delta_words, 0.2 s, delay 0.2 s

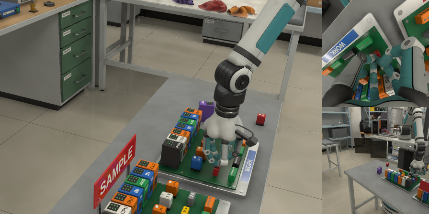R 206 636 944, 0 100 0, -95 0 33, 1, tips 0 -9 146, 26 -9 109, 5 5 146, -9 3 145, -25 -8 108. Base. Camera 685, 4 46 89, 100 -8 0

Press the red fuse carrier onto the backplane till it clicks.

R right 2 down 13 tipaway 0 close 1t500501500i500500500m499500500r500501501l500501501 B500500500
